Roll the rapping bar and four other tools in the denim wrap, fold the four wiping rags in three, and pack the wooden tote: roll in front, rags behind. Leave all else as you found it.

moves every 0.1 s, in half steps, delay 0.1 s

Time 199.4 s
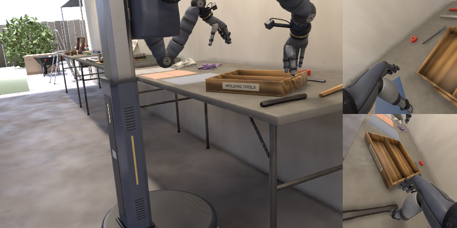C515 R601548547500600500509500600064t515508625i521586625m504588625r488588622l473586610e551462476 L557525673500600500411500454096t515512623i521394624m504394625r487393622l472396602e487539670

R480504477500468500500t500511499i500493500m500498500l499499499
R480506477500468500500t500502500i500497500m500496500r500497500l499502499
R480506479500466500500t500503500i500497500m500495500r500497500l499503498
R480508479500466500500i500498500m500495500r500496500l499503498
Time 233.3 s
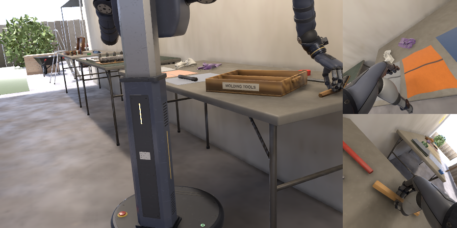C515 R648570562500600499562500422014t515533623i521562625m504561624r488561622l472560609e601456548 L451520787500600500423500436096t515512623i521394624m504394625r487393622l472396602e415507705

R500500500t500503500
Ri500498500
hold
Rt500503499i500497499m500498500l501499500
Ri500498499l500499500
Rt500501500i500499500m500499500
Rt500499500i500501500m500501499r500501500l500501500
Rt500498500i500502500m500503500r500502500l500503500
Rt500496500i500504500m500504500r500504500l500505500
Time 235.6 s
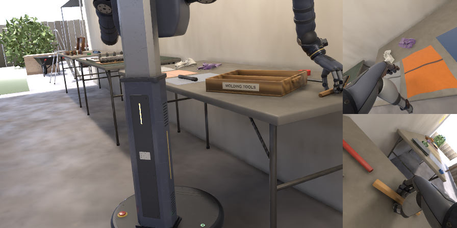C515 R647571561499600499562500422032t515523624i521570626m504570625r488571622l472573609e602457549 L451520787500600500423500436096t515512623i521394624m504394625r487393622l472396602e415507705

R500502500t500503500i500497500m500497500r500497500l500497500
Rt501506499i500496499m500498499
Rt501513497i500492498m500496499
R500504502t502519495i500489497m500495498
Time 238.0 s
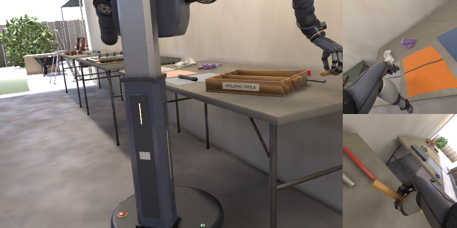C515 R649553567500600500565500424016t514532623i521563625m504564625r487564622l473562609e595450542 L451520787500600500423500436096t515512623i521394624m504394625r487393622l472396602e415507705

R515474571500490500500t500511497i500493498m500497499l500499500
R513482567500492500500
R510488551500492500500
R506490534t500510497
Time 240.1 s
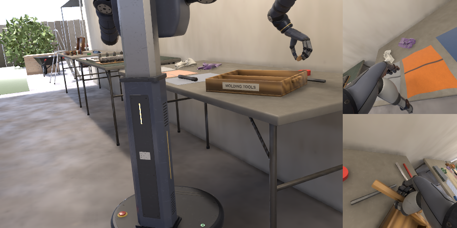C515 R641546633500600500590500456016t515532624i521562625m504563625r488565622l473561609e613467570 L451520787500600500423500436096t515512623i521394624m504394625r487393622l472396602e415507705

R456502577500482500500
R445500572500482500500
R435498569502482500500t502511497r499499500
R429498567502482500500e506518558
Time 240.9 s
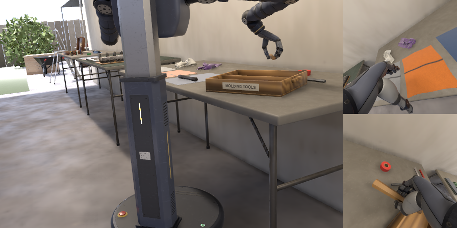C515 R617546664500600500598500480016t515532624i521563625m504563625r487564622l473561609e617478595 L451520787500600500423500436096t515512623i521394624m504394625r487393622l472396602e415507705

R428496561500482502500
R426498564500482500500
R426500564500482500500e482518578
R429500565500482500500e478514578
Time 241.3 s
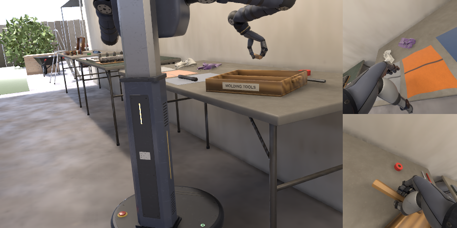C515 R601546678500600500600500494016t515532624i521563625m504563625r487564622l473561609e615483610 L451520787500600500423500436096t515512623i521394624m504394625r487393622l472396602e415507705

R431498565500482500500e475514574
R432498561500484500500e471514572
R430500557502484500500e469512568
R426504554502482500500
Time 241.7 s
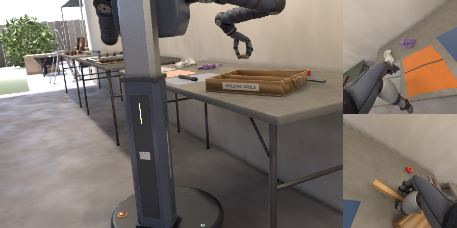C515 R586546691500600499600500506016t515532624i521563625m504563625r487564622l473561609e609486626 L451520787500600500423500436096t515512623i521394624m504394625r487393622l472396602e415507705

R421508550500484500500
R419512546500486500500
R417514542500486500500
R415516538500486502500e450514558
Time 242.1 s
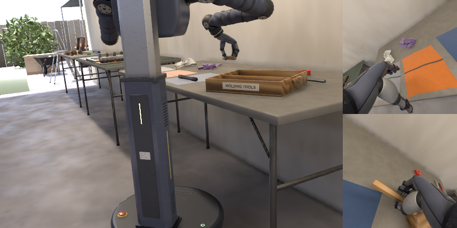C515 R570547702500600500598500518016t515532624i521563625m504563625r487564622l473561609e601490641 L451520787500600500423500436096t515512623i521394624m504394625r487393622l472396602e415507705

R414518534500486502500e448510556
R414516534502486500500
R414516534502486500500
R414516534500486500500
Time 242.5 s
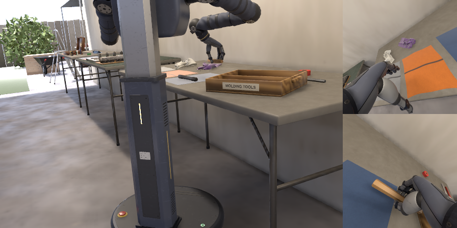C515 R552551710500600500596500528016t515532624i521563625m504563625r487564622l473561609e589493653 L451520787500600500423500436096t515512623i521394624m504394625r487393622l472396602e415507705

R414516534500486500500
R416518534500488500500e435508541
R430522529502490500500e442506532
R446526524502492500500
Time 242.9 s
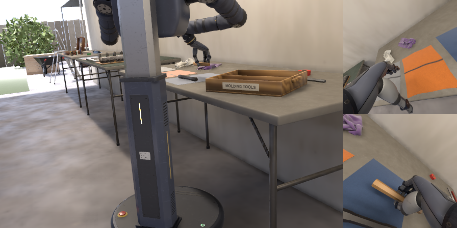C515 R533555718500600499593500537016t516532624i521563625m504563625r487564622l473561609e575497662 L451520787500600500423500436096t515512623i521394624m504394625r487393622l472396602e415507705

R463534517t500511497i499493498r501499500
R477538514500498502500
R485540509
R488538505
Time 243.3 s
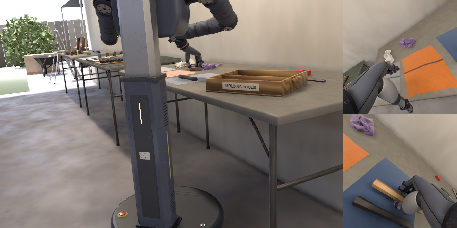C515 R525562722500600500591500541016t515532624i521563625m504563625r488564622l473561609e566500665 L451520787500600500423500436096t515512623i521394624m504394625r487393622l472396602e415507705

R492528505
R496518502
R498508500
R500502500
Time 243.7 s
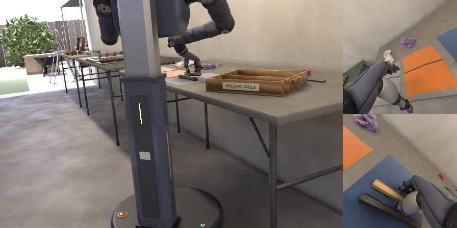C515 R523568723500600500591500541016t515532624i521563625m504563625r488564622l473561609e563503665 L451520787500600500423500436096t515512623i521394624m504394625r487393622l472396602e415507705

hold
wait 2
R500502500
R502506502
R502508502
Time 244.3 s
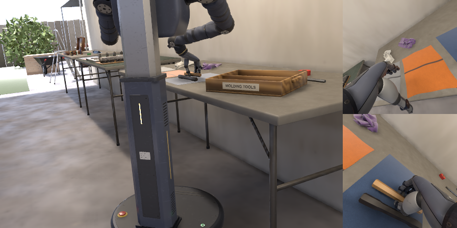C515 R523568723500600500591500541016t515532624i521563625m504563625r488564622l473561609e563503665 L451520787500600500423500436096t515512623i521394624m504394625r487393622l472396602e415507705

R502508500
R502508500
R502508500
R502508500500500498500
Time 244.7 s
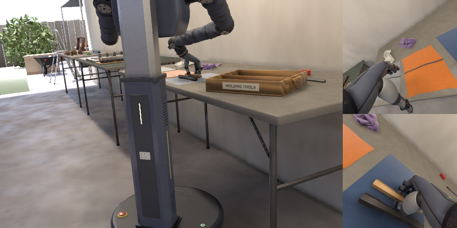C515 R523570723500600500591500541016t515532624i521563625m504563625r488564622l473561609e562504665 L451520787500600500423500436096t515512623i521394624m504394625r487393622l472396602e415507705

R502506500
R500504500
hold
Rt501510497r500498499l500499500
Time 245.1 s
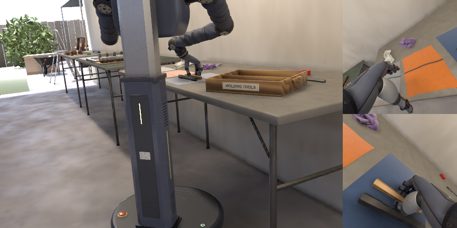C515 R523572724501600500591500541016t515532624i521563625m504563625r488564622l473561609e562504665 L451520787500600500423500436096t515512623i521394624m504394625r487393622l472396602e415507705

hold
hold
hold
hold
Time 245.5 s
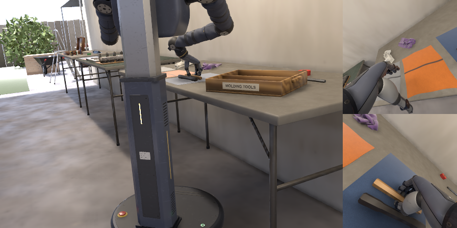C515 R523572724501600500591500541016t515532624i521563625m504563625r488564622l472560609e562504665 L451520787500600500423500436096t515512623i521394624m504394625r487393622l472396602e415507705

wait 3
Rt501505499i500497500m500499500r500501500l500503500
Rt500498500i500502500m500502500r500503500l500507500
Rt500494500i500504500m500504500r500504500l500509500
Rt500494500i500504500m500504500l500507500
Rt500495501i501504501
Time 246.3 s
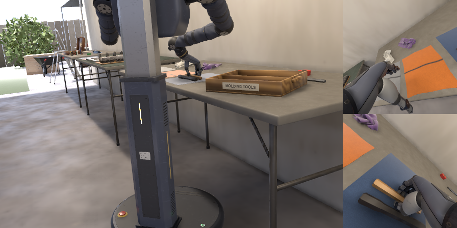C515 R523572724501600500591500541020t515530624i521564625m504565625r488566622l472566609e562504665 L451520787500600500423500436096t515512623i521394624m504394625r487393622l472396602e415507705

Rm500501501
Ri500501500
hold
hold
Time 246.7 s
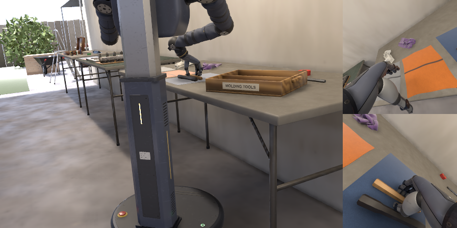C515 R523572724501600500591499541026t515527624i521567626m504568626r488568622l472570609e562504665 L451520787500600500423500436096t515512623i521394624m504394625r487393622l472396602e415507705

R500492500
R500484500
R502468500
R506456498l500501500
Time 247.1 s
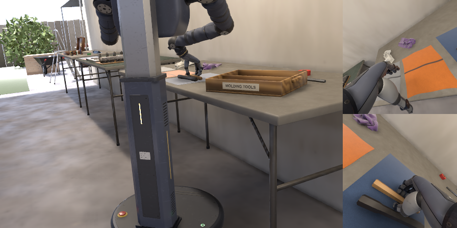C515 R523570724501600500591500541027t515526625i521568625m504568626r488568622l472570609e562504665 L451520787500600500423500436096t515512623i521394624m504394625r487393622l472396602e415507705

R522448492
R539446487i500501500m500501500r500501500l500502500
R557446482l500501500e563470481
R569450477500498502500t500499499i500502500r500502500l500501500e572466475
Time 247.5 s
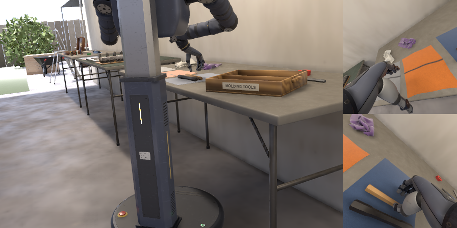C515 R528560722501600500591499541028t515525625i521568625m504568626r488568622l472571609e569500664 L451520787500600500423500436096t515512623i521394624m504394625r487393622l472396602e415507705

R576458474t500499500i500501500
R580468470t500499500
R582480466
R585490462m500501500l500501500e568480445
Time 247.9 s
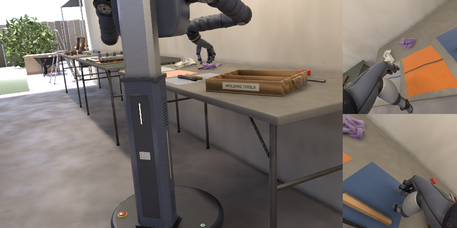C515 R543551717500600501591500542030t515524624i521569625m504569626r488570622l472571609e584494657 L451520787500600500423500436096t515512623i521394624m504394625r487393622l472396602e415507705

R587496460
R587496458
R585498458498498500500
R583496458e553478430
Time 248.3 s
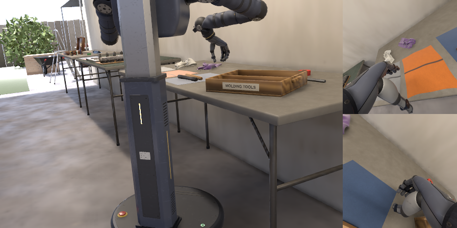C515 R562549708500600500591500542030t515524625i521569625m504570626r488570622l472572609e598490644 L451520787500600500423500436096t515512623i521394624m504394625r487393622l472396602e415507705

R583494458e549474428
R583492456e544476423
R585494456e538476421
R585496458500498498500
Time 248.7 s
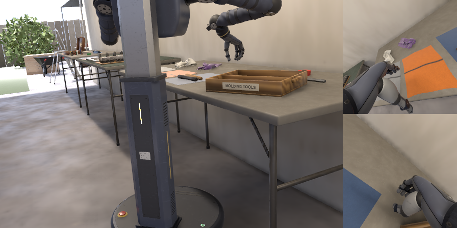C515 R579548699499600500590501543030t515524625i521569625m504570626r488570622l472572609e609486628 L451520787500600500423500436096t515512623i521394624m504394625r487393622l472396602e415507705

R585496458
R583498458
R585498458
R587496458t500499500i500501500r500501500
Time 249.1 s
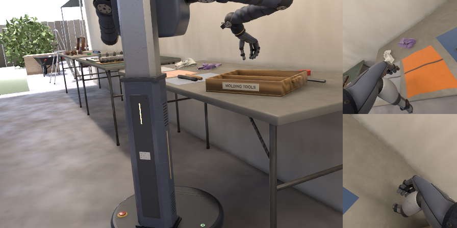C515 R598547690500600500590500544030t515524625i521569625m504570626r488570622l472572609e615481611 L451520787500600500423500436096t515512623i521394624m504394625r487393622l472396602e415507705

R587494460
R583494458500498500500
R579498452
R576502444
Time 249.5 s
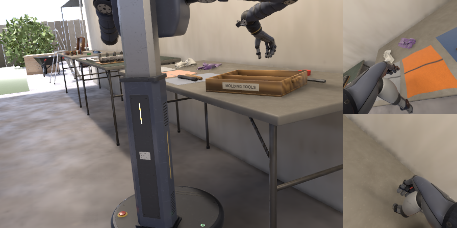C515 R616546681500600500590500544032t515523625i521570625m504570626r488571622l472572609e617477595 L451520787500600500423500436096t515512623i521394624m504394625r487393622l472396602e415507705

R568504437
R561506431
R557508426
R555510424
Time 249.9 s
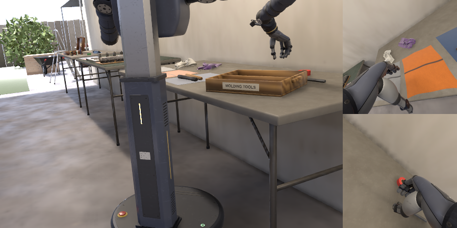C515 R631547668500600499590500545032t515523625i521570625m504570626r488571622l472572609e616472581 L451520787500600500423500436096t515512623i521394624m504394625r487393622l472396602e415507705

R554510422
R554508422
R551512424
R547520428e485484457
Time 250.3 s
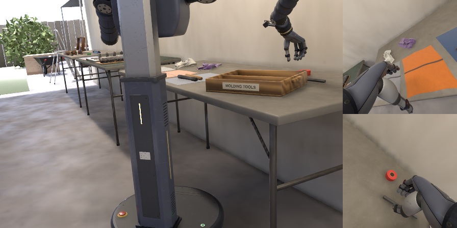C515 R642549652500600499589500545032t515523625i521570625m504570626r488571622l472572609e613466568 L451520787500600500423500436096t515512623i521394624m504394625r487393622l472396602e415507705

R538536441e490494475
R529546456e497500492
R520544470500500500500e502504502
R511534483
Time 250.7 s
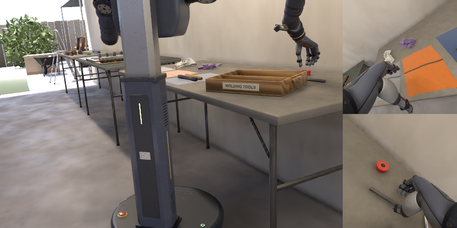C515 R651556639500600500589500545032t515523625i521570625m504570626r488571622l472572609e610464563 L451520787500600500423500436096t515512623i521394624m504394625r487393622l472396602e415507705

R504516494
hold
hold
hold
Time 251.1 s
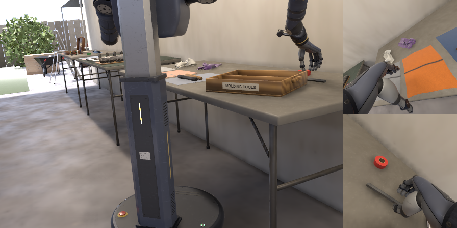C515 R652561637500600500590500545032t515523625i521570625m504570626r488571622l472572609e611465563 L451520787500600500423500436096t515512623i521394624m504394625r487393622l472396602e415507705

Rt500496501i500505502m500497497r500499500
Rt500486502i498517502m501483486r500487493l501495499
R500500500t500474501i496528500m502474467r501471475l505477488
Rt501471498i495527497m502481462r502473459l507467469
Rt500478496i496518496m501492469r501484456l504476459
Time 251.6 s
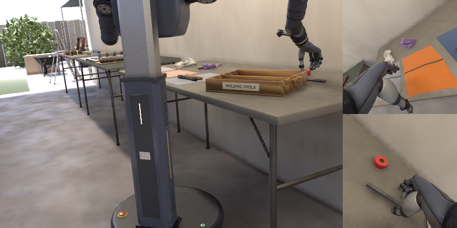C515 R652561637500600500590500545045t515509627i519588628m505552610r489556612l474563607e611465563 L451520787500600500423500436096t515512623i521394624m504394625r487393622l472396602e415507705

Rt500489497m501498484l501491466
Rm500498493r501500487l500499481
Rm500500494r500500495
Rt500503501i500497501r500500498
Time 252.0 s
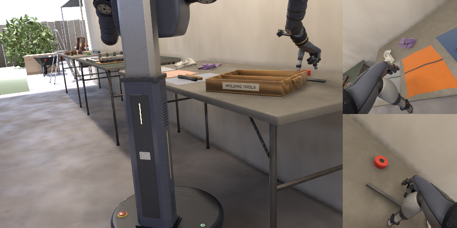C515 R652561637500600500590500545071t515488623i515605624m506543578r490540569l478539563e611465563 L451520787500600500423500436096t515512623i521394624m504394625r487393622l472396602e415507705

R500502500r500500499l501500498
R500504500t500506501i500494501
R502508502t500507501i500492501
R502512502t500508500i500491500
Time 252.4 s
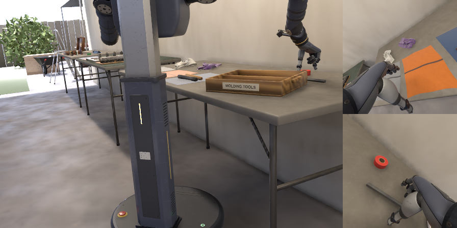C515 R652561637500600500590500545066t515492624i515601625m506544574r490540566l479539560e611465564 L451520787500600500423500436096t515512623i521394624m504394625r487393622l472396602e415507705

R504516504t500510499i500487493
R504516504t500510493i500488489
R504516504t500512487i501487484
R502516502t501511484i501490488
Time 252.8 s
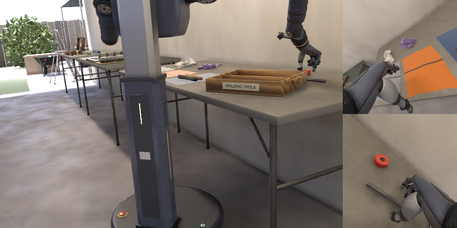C515 R653564638500600500590500545045t515504623i515585619m506544574r490540566l479539559e612466566 L451520787500600500423500436096t515512623i521394624m504394625r487393622l472396602e415507705

R502514502t501511488i501490494
R502514502t501513493i501491498
R500512500t501510498i501495500
Rt501503500i501496500
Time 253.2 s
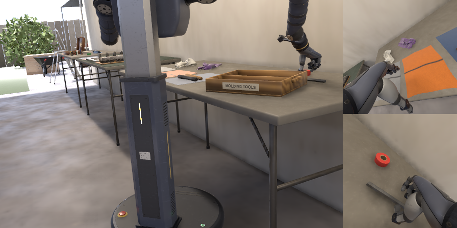C515 R654567638500600500590500545023t516519607i517571608m506544574r490540566l479539559e613468568 L451520787500600500423500436096t515512623i521394624m504394625r487393622l472396602e415507705

R500502498i500498500
Rt500499500
Rt500503500
Rt500501499i501498499r500501499
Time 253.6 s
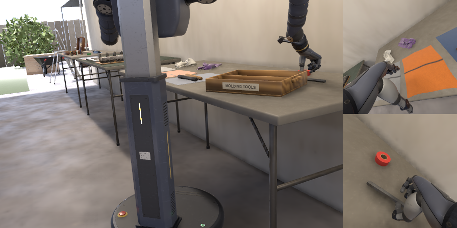C515 R654568638500600500590500545018t517523607i517568608m506544574r490540566l479539559e613468568 L451520787500600500423500436096t515512623i521394624m504394625r487393622l472396602e415507705

Rt500502500i500499500r500501500
R500504500t500501499i500498499
R500512500t500501500i499501500
R500522500t500501500i500501500
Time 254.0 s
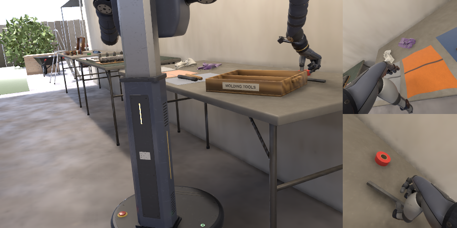C515 R654569638500600500590500545015t517525607i517567607m506544574r490540566l479539559e613468569 L451520787500600500423500436096t515512623i521394624m504394625r487393622l472396602e415507705

R500528500
R498526500
R500518500
R500510500
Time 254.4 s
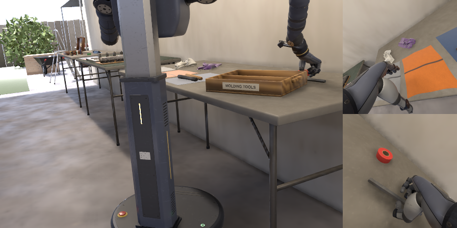C515 R654574638500600500590500545014t517526606i517568607m506544574r490540566l479539559e614470571 L451520787500600500423500436096t515512623i521394624m504394625r487393622l472396602e415507705

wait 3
R500500500
hold
R500502500
R500504500
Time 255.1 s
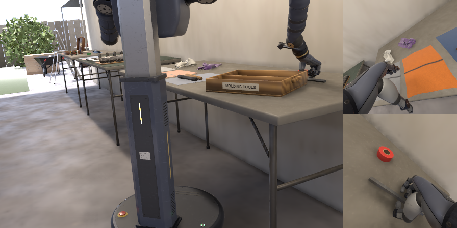C515 R654575638500600500590500545014t517526606i517568607m506544574r490540566l479539559e614471572 L451520787500600500423500436096t515512623i521394624m504394625r487393622l472396602e415507705

hold
R500502498
R500502498
hold
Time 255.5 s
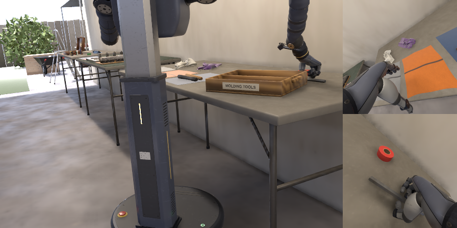C515 R654576638500600500590500545014t517526606i517568607m506544574r490540566l479539559e614471573 L451520787500600500423500436096t515512623i521394624m504394625r487393622l472396602e415507705

R498502500
hold
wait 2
Rt500505500i500496501
hold
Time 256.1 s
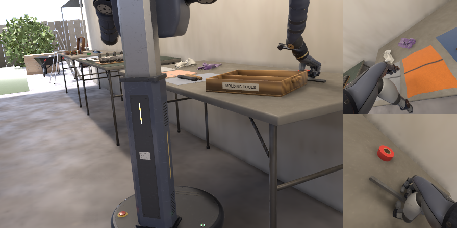C515 R654576638500600500590500545014t517526606i517568607m506544574r490540566l479539559e614471573 L451520787500600500423500436096t515512623i521394624m504394625r487393622l472396602e415507705

Rt501504500i501495500
Rt501502500i501495500
Ri501495500
Ri500495500
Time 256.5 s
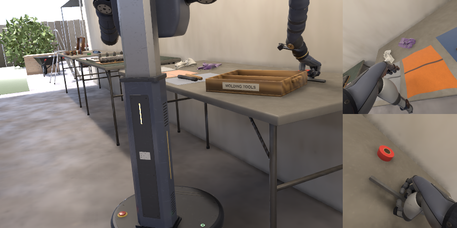C515 R654576638500600500590500545007t518531607i518562608m506544574r490540566l479539559e614471573 L451520787500600500423500436096t515512623i521394624m504394625r487393622l472396602e415507705

Rt500497500i500495500
Rt500500499i500499499
R500502500t500503498i500497498m500500499r500500498l500501499
Rt501506498m500500497r500500497l500500497
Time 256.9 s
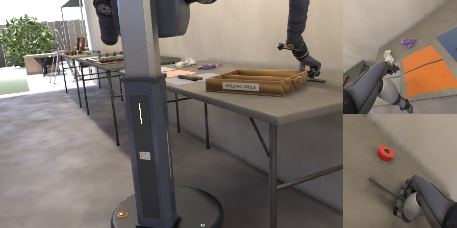C515 R654576638500600500590500545006t518530606i518558608m506544574r490540566l479539559e614471573 L451520787500600500423500436096t515512623i521394624m504394625r487393622l472396602e415507705

hold
R500502500t500504499i501495498m500500497r500500497l501500497
Rm500500497r500500497
Rm500500497l501501498
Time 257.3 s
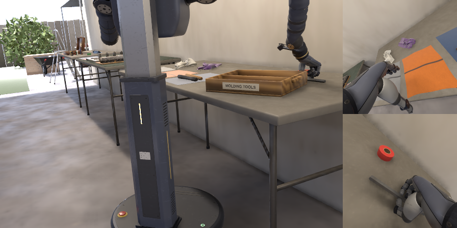C515 R654576638500600500590500545003t518533606i518558608m506544570r490540562l479539556e614471573 L451520787500600500423500436096t515512623i521394624m504394625r487393622l472396602e415507705

Rm500500497r500500497l500500498
hold
Rm500500497r500501497l500500498
hold
Rm500500497r500501498l500501498
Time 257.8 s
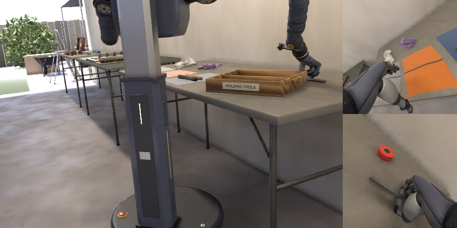C515 R654576638500600500590500545003t518533606i518558608m506544566r490540559l479539553e614471573 L451520787500600500423500436096t515512623i521394624m504394625r487393622l472396602e415507705

hold
Rm500501498r499501498l500501499
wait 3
R502500500
R502496500
R502490502
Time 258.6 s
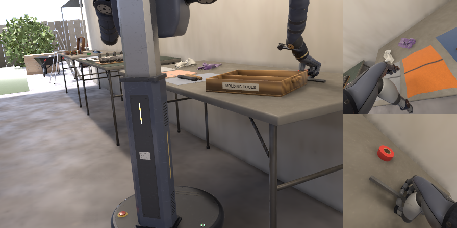C515 R654576638500600500590500545004t518533606i518558608m506545563r490542556l478541551e614471573 L451520787500600500423500436096t515512623i521394624m504394625r487393622l472396602e415507705

R502484502
R500482500
R498478500
R498478502
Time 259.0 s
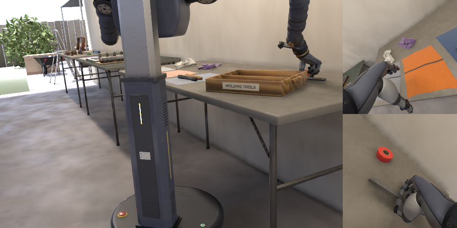C515 R654574638500600500590500544003t518533607i519558608m506545563r490542556l478541551e614470571 L451520787500600500423500436096t515512623i521394624m504394625r487393622l472396602e415507705

R498478500
R500480498
R500480500t500505498i501495498r500501500l500501500
R500480502
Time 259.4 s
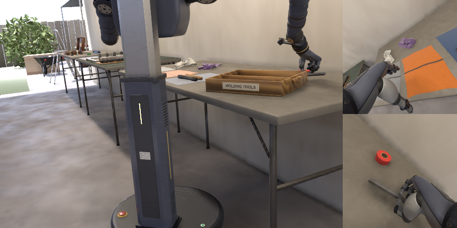C515 R654570638500600500590500544003t518533607i519558608m506545563r490542556l478541551e613468569 L451520787500600500423500436096t515512623i521394624m504394625r487393622l472396602e415507705

R500482500
R500484498
R498486500
hold
